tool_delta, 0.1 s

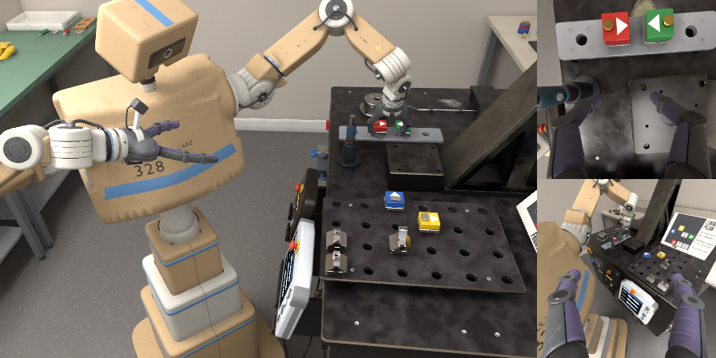R -180 504 772, 72 37 58, 61 6 -79, 126, tips 0 -74 146, 0 74 147. L 339 797 1229, 6 94 34, 99 -1 -16, 66, tips 0 42 146, 0 -41 147. Base. Camera 1827, -3 62 79, 100 5 0

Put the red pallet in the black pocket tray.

R500500500500500500500 L551493517500503500501i500500500
